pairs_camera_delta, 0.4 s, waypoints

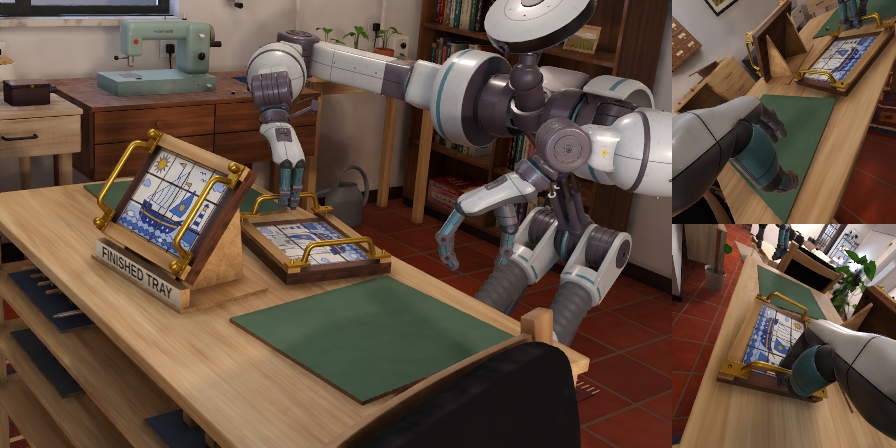R -103 -52 2031, -4 94 33, 22 33 -92, 0, tips 21 51 152, 29 64 155, 6 61 152. L 250 60 1648, -8 94 32, 100 6 6, 66, tips 21 -15 153, 30 -101 155, 5 -101 154. Base. Camera 693, 8 -94 -32

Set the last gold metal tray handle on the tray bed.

R: position x=-2 y=+4 z=+1 rotation rx=-0.2 ry=+0.1 rz=-0.1 thumb thumb_x=+3 thumb_y=+19 thumb_z=-8 index index_x=-1 index_y=-15 index_z=-6 middle middle_x=+0 middle_y=-4 middle_z=-2 | L: position x=+0 y=+0 z=+0 thumb thumb_x=+0 thumb_y=+0 thumb_z=+0 index index_x=+0 index_y=+0 index_z=+0 middle middle_x=+0 middle_y=+1 middle_z=+0 | base forward=+0 left=+0 turn_left=+0.0
